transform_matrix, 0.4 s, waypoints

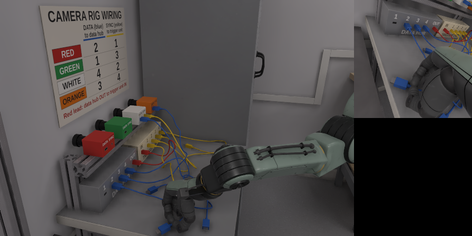R 520 504 4, 11 18 -98, 88 -47 1, 0, tips 22 47 129, 25 64 131, 8 53 85, -14 49 75. Camera 197 963 512, 53 -77 -36, -83 -56 0
matrix: 0.455 0.884 0.111 0.520 0.865 -0.468 0.183 0.504 0.213 0.013 -0.977 0.004; gripper: 0.000; thumb: 0.022 0.047 0.129; index: 0.025 0.064 0.131; middle: 0.008 0.053 0.085; ring: -0.014 0.049 0.075

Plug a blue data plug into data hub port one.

matrix: 0.718 0.660 0.221 0.539 0.635 -0.751 0.180 0.516 0.285 0.011 -0.958 -0.002; thumb: 0.023 0.055 0.125; index: 0.027 0.057 0.127; middle: 0.008 0.053 0.084
